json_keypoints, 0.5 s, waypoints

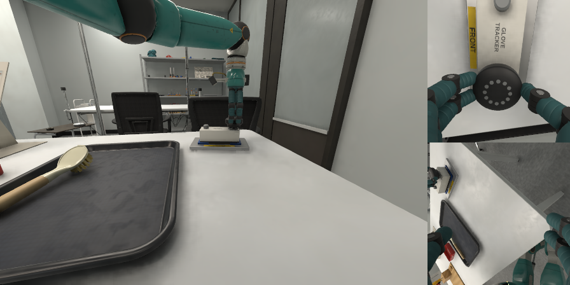R 437 -258 962, 23 60 -77, -27 -72 -64, 109, tips 0 -64 145, 12 63 146, -12 62 147. L 684 170 847, -1 0 -100, 94 33 -1, 48, tips 0 33 145, 12 -32 146, -12 -33 147. Base. Head 22 17. Camera 178 35 923, 88 36 -30, 38 -93 0
{"right": {"points": [409.5, -329.8, 1054.7, 454.2, -211.4, 1003.9, 419.1, -304.5, 921.0], "thumb": [0.0, -64.1, 145.5], "index": [11.5, 62.7, 146.4], "middle": [-11.5, 62.3, 146.9]}, "left": {"points": [685.1, 170.3, 966.9, 716.2, 181.6, 846.6, 651.8, 158.8, 847.2], "thumb": [0.0, 32.6, 145.1], "index": [11.5, -32.5, 146.4], "middle": [-11.5, -33.1, 146.5]}, "base": [0.0, 0.0, 0.000], "head": [0.389, 0.301]}

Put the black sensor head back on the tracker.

{"right": {"points": [409.9, -328.9, 1055.7, 454.7, -210.5, 1005.0, 419.5, -303.7, 922.0], "thumb": [0.0, -63.8, 145.3], "index": [11.5, 62.6, 146.8], "middle": [-11.5, 61.7, 146.8]}, "left": {"points": [683.2, 171.8, 964.9, 708.5, 181.0, 844.9, 658.0, 163.1, 844.9], "thumb": [0.0, 16.9, 141.2], "index": [11.5, -20.8, 144.4], "middle": [-11.5, -19.3, 143.6]}, "base": [-0.1, 0.2, 0.000], "head": [0.392, 0.299]}
